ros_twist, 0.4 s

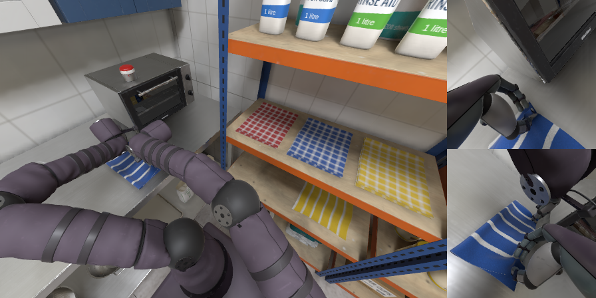R 216 573 414, 0 0 -100, -6 100 0, 19, tips 15 25 139, 24 59 140, 6 59 140, -9 32 70, -22 32 62. L 215 790 414, 6 16 -98, -33 -93 -18, 19, tips 15 -25 139, 23 -59 140, 6 -59 140, -9 -32 70, -22 -32 62. Camera 35 51 999, 55 39 -74, 58 -82 0

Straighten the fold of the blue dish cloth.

right_twist: {linear: {x: 0.001, y: -0.013, z: 0.000}, angular: {x: 0.00, y: 0.00, z: 0.00}}
right_gripper: {position: 0.034}
right_thumb: {thumb_x: -0.001, thumb_y: -0.015, thumb_z: 0.000}
right_index: {index_x: 0.000, index_y: 0.016, index_z: 0.000}
right_middle: {middle_x: 0.000, middle_y: 0.014, middle_z: 0.000}
right_ring: {ring_x: 0.000, ring_y: -0.001, ring_z: 0.003}
right_little: {little_x: 0.000, little_y: 0.000, little_z: 0.000}
left_twist: {linear: {x: 0.004, y: 0.010, z: 0.000}, angular: {x: 0.00, y: 0.00, z: 0.00}}
left_gripper: {position: 0.032}
left_thumb: {thumb_x: 0.000, thumb_y: 0.014, thumb_z: 0.000}
left_index: {index_x: 0.000, index_y: -0.014, index_z: 0.001}
left_middle: {middle_x: 0.000, middle_y: -0.014, middle_z: 0.000}
left_ring: {ring_x: 0.000, ring_y: 0.000, ring_z: 0.000}
left_little: {little_x: 0.000, little_y: 0.000, little_z: 0.000}
